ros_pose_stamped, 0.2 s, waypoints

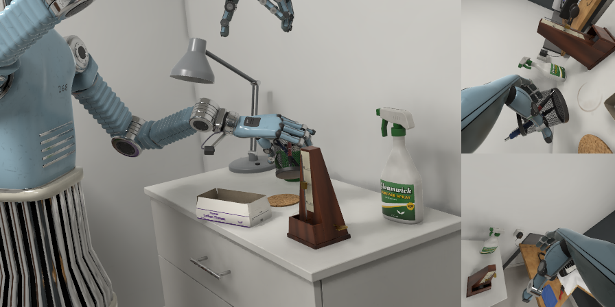R 598 4 495, 0 0 -100, 100 0 0, 108, tips 16 23 126, 25 155 127, 7 155 127, -11 156 122, -28 156 103. L 585 298 146, 30 48 -83, -95 21 -23, 84, tips 18 -30 126, 26 -132 130, 7 -130 130, -11 -129 124, -28 -156 103. Camera 936 -1377 571, -28 93 -23, 96 27 -10
right_pose: {position: {x: 0.5977, y: 0.0038, z: 0.4954}, orientation: {x: -0.707, y: -0.708, z: 0.001, w: 0.000}}
right_gripper: {position: 0.1080}
right_thumb: {thumb_x: 0.0161, thumb_y: 0.0228, thumb_z: 0.1263}
right_index: {index_x: 0.0249, index_y: 0.1553, index_z: 0.1273}
right_middle: {middle_x: 0.0065, middle_y: 0.1551, middle_z: 0.1273}
right_ring: {ring_x: -0.0114, ring_y: 0.1558, ring_z: 0.1225}
right_little: {little_x: -0.0280, little_y: 0.1559, little_z: 0.1030}
left_pose: {position: {x: 0.5848, y: 0.2981, z: 0.1464}, orientation: {x: -0.624, y: 0.723, z: 0.087, w: 0.282}}
left_gripper: {position: 0.0844}
left_thumb: {thumb_x: 0.0178, thumb_y: -0.0303, thumb_z: 0.1263}
left_index: {index_x: 0.0257, index_y: -0.1323, index_z: 0.1295}
left_middle: {middle_x: 0.0068, middle_y: -0.1300, middle_z: 0.1298}
left_ring: {ring_x: -0.0113, ring_y: -0.1292, ring_z: 0.1241}
left_little: {little_x: -0.0280, little_y: -0.1558, little_z: 0.1031}

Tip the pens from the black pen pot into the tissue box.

right_pose: {position: {x: 0.5982, y: 0.0041, z: 0.5051}, orientation: {x: -0.707, y: -0.707, z: 0.000, w: 0.000}}
left_pose: {position: {x: 0.5849, y: 0.2977, z: 0.1475}, orientation: {x: -0.624, y: 0.723, z: 0.087, w: 0.282}}
left_gripper: {position: 0.0691}
left_thumb: {thumb_x: 0.0174, thumb_y: -0.0360, thumb_z: 0.1275}
left_index: {index_x: 0.0256, index_y: -0.1301, index_z: 0.1299}
left_middle: {middle_x: 0.0068, middle_y: -0.1246, middle_z: 0.1294}
left_ring: {ring_x: -0.0112, ring_y: -0.1267, ring_z: 0.1239}
